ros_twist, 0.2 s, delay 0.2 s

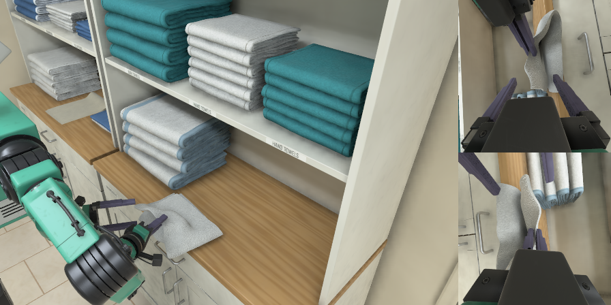R 361 -167 59, 88 40 -28, 37 -19 91, 5. L 311 -81 60, 88 -46 -7, -6 4 -100, 79. Camera -37 -865 810, 58 60 -55, 72 -69 0

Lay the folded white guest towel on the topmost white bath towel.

right_twist: {linear: {x: 0.000, y: 0.000, z: 0.000}, angular: {x: 0.00, y: 0.00, z: 0.00}}
right_gripper: {position: 0.000}
left_twist: {linear: {x: 0.023, y: 0.002, z: 0.001}, angular: {x: 0.00, y: 0.01, z: 0.02}}
left_gripper: {position: 0.079}
